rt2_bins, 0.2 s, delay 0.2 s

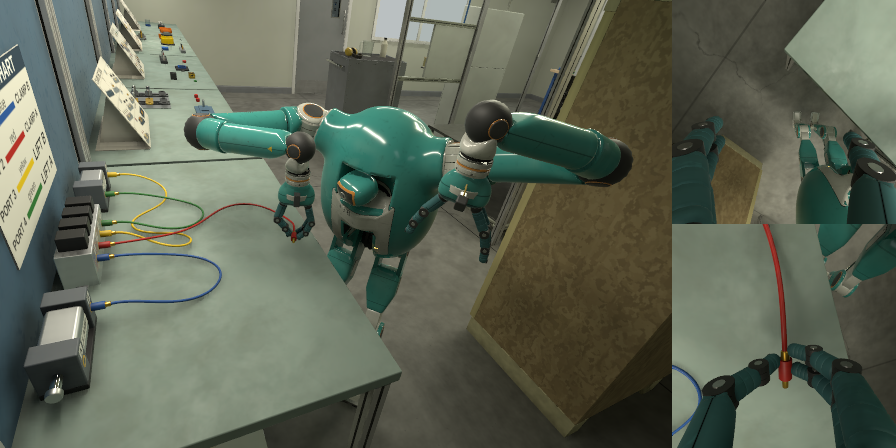R 344 -106 82, 0 0 -100, -53 85 0, 8, tips 0 -12 145, 12 12 146, -12 14 146. L 398 269 244, 0 0 -100, 0 -100 0, 126, tips 0 75 145, 12 -74 147, -12 -74 147. Base. Camera 1051 288 629, -79 -31 -53, -43 89 12

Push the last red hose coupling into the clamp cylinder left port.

0 134 123 129 128 128 120 255 128 126 130 128 129 129 128 130 129 128 128 128 128 128 128 0 128 128 128 128 128 128 128 128 128 128 128 128
